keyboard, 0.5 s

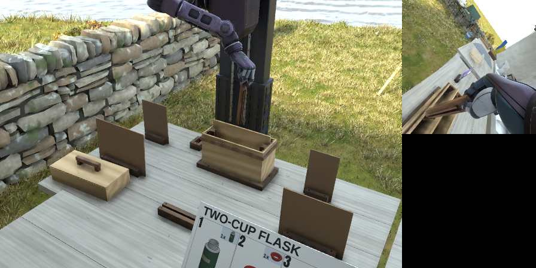R 158 557 1353, -10 99 -14, 84 0 -55, 1, tips 13 33 104, 20 46 105, 5 46 105, -9 36 47, -18 35 42. Base. Camera 893, 0 49 87, 100 -1 0

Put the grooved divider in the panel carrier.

> a2 f11 s6 k2 q1 l1 x1
